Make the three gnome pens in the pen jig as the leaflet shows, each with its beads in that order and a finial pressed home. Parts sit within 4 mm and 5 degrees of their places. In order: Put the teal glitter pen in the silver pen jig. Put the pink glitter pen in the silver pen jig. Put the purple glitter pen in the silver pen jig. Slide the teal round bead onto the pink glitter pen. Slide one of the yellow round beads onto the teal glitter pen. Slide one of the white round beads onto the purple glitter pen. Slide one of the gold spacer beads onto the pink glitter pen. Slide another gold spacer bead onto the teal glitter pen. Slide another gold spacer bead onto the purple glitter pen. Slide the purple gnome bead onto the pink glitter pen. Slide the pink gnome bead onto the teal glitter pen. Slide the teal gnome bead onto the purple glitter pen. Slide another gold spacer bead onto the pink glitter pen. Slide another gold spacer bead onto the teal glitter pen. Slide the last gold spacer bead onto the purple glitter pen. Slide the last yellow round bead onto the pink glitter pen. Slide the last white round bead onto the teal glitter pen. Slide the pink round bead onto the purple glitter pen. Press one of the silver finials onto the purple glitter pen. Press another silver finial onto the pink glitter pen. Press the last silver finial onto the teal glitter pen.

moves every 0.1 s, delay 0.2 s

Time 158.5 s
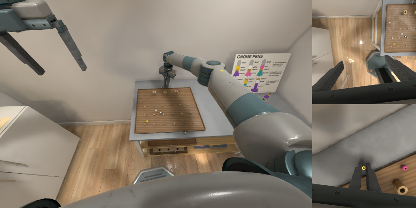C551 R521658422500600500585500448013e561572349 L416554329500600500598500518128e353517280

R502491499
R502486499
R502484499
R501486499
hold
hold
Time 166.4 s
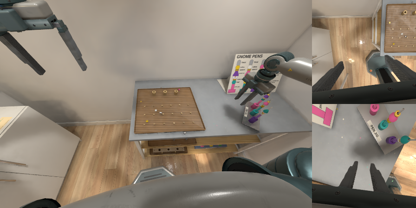C551 R623628354500600500525500403038e657552278 L416554329500600500598500518128e353517281

R434509509
R434509510500499501500
R432508511
R432509511e469506550
R431510511501499501500e464506551
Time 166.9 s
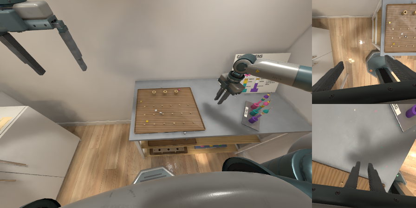C551 R593633358501600499526499403024e648554298 L416554329500600500598500518128e353517281

R432510510e462506549
R433510510500498500500e459508548
R434510509e456509546
R433509509e453509544
R433510508
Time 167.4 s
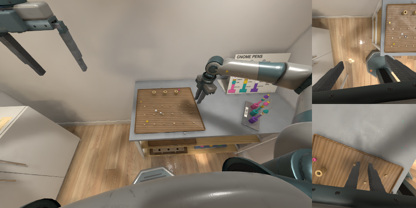C551 R560638364501600499528499404024e631557320 L416554329500600500598500518128e353517280

R433510507501499501500
R433510507
R433510507
R433509508500499500500
R433509509e437509527
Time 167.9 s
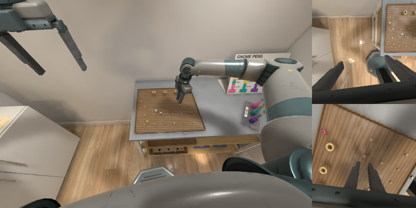C551 R532643368500600500529499404024e607562337 L416554329500600500598500518128e353517280

R434510509501499501500e437508523
R434511510501499501500
R435510510501499501500
R435509510
R436509510501499501500
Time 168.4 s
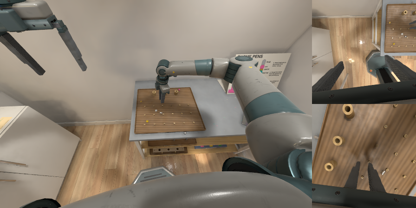C551 R502648372501600499530499405024e579566347 L416554329500600500598500518128e353517280

R436509510
R444508509501499501500
R458506506
R475503503
R489501501
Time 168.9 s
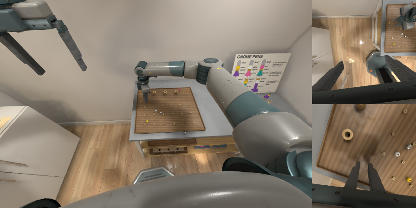C551 R474652377500600499531499405024e552570349 L416554329500600500598500518128e354517280

hold
hold
hold
hold
R501503499
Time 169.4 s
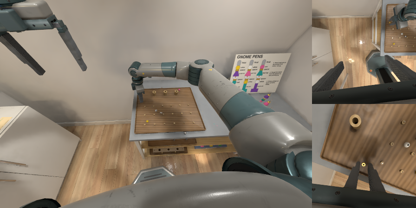C551 R469653378500600500531500405024e548570349 L416554329500600500598500518128e354517280

R502507499
R501510499
R501509499
hold
hold
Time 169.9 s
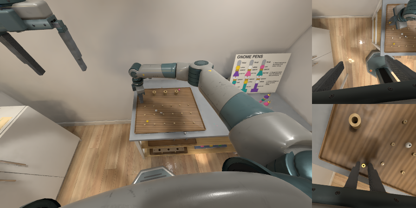C551 R469656378500600500531500405024e548572349 L416554329500600500598500518128e354517280

hold
R501499499500500500486
hold
hold
hold
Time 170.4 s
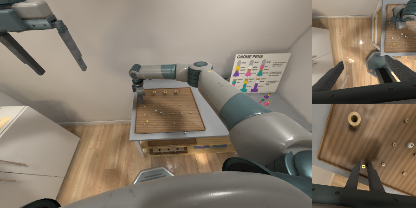C551 R469657378500600499531500405013e548573348 L416554329500600500598500518128e354517280

R501496499
R501490499500500500497
R501485499501500500497
R501482499501500500497
R501485499
hold
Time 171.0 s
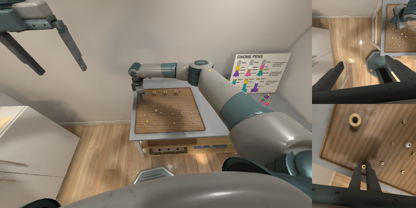C551 R469653378500600500531500405013e549570349 L416554329500600500598500518128e354517280

hold
hold
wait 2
R509496497
R519494494
R535490490
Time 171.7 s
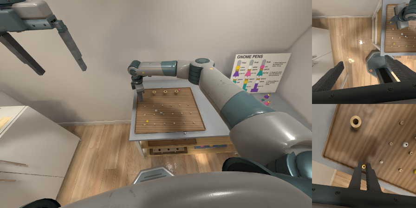C551 R470651377500600500531500405013e550569349 L416554329500600500598500518128e354517280

R549488487
R559486485499500500500
R563485483
R565485483
R566485483
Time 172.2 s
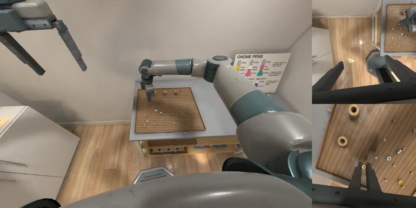C551 R493645371500600501531501405013e572566349 L416554329500600500598500518128e353517280

R566485484
R566485485e559486481
R566485486
R566486486
R566486485
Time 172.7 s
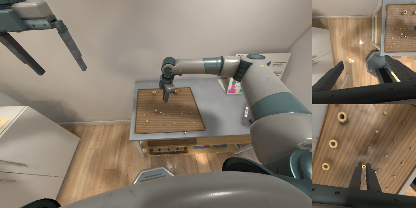C551 R520639365500600501531501405013e601560341 L416554329500600500598500518128e353517280

R566486485
R565487484
R564487483
R563486483
R563485483e545488455
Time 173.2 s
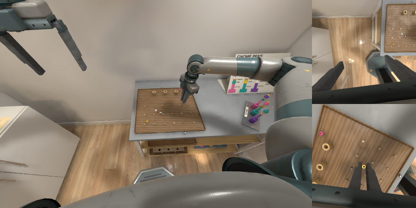C551 R549633359500600500531500405013e627556324 L416554329500600500598500518128e353517280

R563485484
R563485484
R564486485
R564485485
R564485486
